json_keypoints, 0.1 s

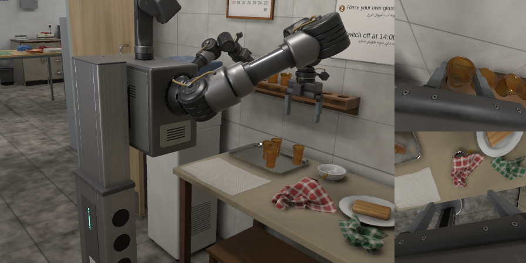R 479 -326 337, 0 0 -100, 0 -100 0, 110. L 855 269 421, 85 -1 -53, -1 -100 0, 53. Base. Camera -636 -1086 689, 61 73 -31, 77 -64 2
{"right": {"points": [479.5, -326.0, 457.0, 479.5, -261.0, 337.0, 479.4, -391.0, 337.0]}, "left": {"points": [753.5, 270.1, 484.8, 854.5, 232.2, 420.9, 855.5, 305.3, 420.8]}, "base": [0.0, 0.0, 0.000]}

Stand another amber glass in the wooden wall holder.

{"right": {"points": [479.3, -326.1, 457.1, 479.2, -261.1, 337.1, 479.2, -391.1, 337.1]}, "left": {"points": [762.8, 274.0, 483.4, 864.2, 237.4, 420.1, 865.1, 308.0, 420.0]}}
